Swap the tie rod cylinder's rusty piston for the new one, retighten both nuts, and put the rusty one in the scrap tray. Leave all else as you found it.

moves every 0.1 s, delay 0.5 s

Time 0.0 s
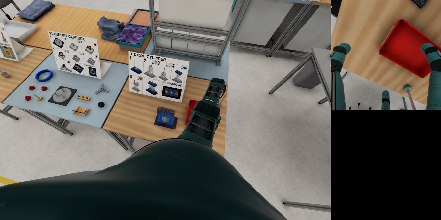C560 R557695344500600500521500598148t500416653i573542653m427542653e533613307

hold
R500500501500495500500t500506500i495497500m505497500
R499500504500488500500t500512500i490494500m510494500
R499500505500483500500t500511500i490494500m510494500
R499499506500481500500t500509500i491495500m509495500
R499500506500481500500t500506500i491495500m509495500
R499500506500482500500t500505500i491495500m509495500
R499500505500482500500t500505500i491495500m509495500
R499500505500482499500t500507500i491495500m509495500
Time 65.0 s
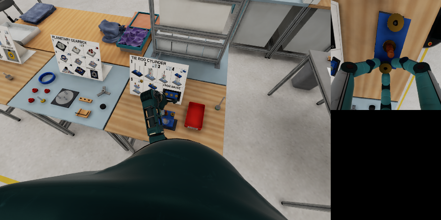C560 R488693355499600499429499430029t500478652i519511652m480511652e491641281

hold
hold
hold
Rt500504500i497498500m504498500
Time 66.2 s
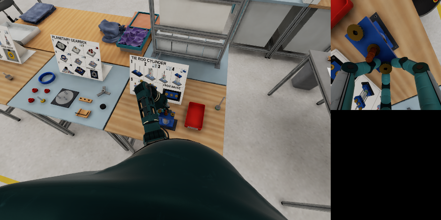C560 R488693355500600500402500483024t500480652i517510652m483510652e488636289

R500499500500466500500m533481472
R500498500500450500500m534480472
R500498500500445500500i466480471
R500498500500444500500m534480471
R500498500501444501500
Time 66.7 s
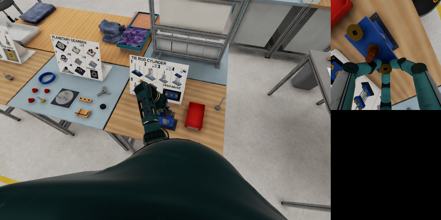C560 R488693355500600500402500481019t500482651i515509651m485508651e489637287

R500497500501457500500
R500497501502479500500
hold
hold
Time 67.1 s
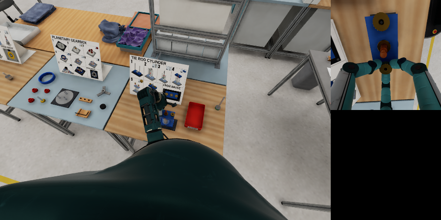C560 R488693356500600499440499420018t500482651i515509651m486508651e493642277

Rt500522488i473484480m527484480
Rt500508497i490494495m510494495
Rt500499500i500500501m499500500
Rt500499500i501500500
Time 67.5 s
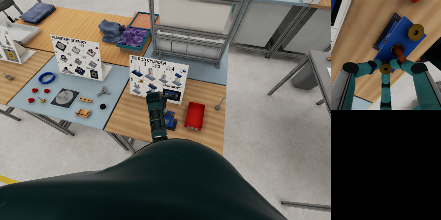C560 R488693356500600500485500401018t500482651i515509651m485508651e496644273

Rt500498499i501501499m499501499
hold
hold
Rt500501500
R500501499499504500500t500501500
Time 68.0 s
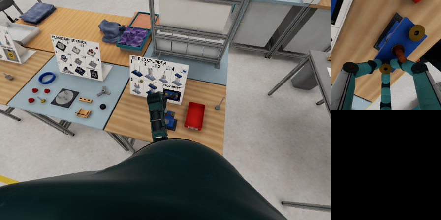C560 R488693356500600500486500401021t500481651i516510652m484509652e496644273

R500501499499523500500
R500501499499544500500
R500501500500554500500
R500501500500556499500
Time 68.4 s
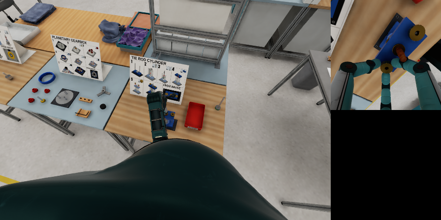C560 R488692356500600501485500401025t500479650i519511651m483510651e496644273

R500500500500556499500
R500500500500552500500t500501500
R500500501500532500500
hold
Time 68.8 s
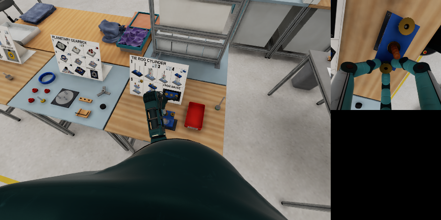C560 R488693356499600499454499411025t500479651i518511651m483510651e494643276

R500499500499502500500
hold
Rm501500500
Rt500503499i495497498m505497498
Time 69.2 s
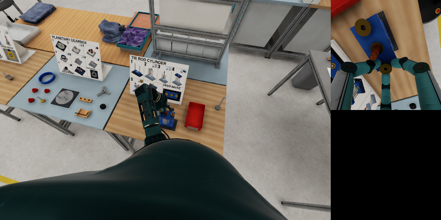C560 R489693355499600501402500479025t500479651i518510651m483510651e489636288

Rt500517492i478487487m522487487
Rt500529482i464479471m535480471
Rt500532478i461478465m538478465
R500499499500496500500i462478466m536479467
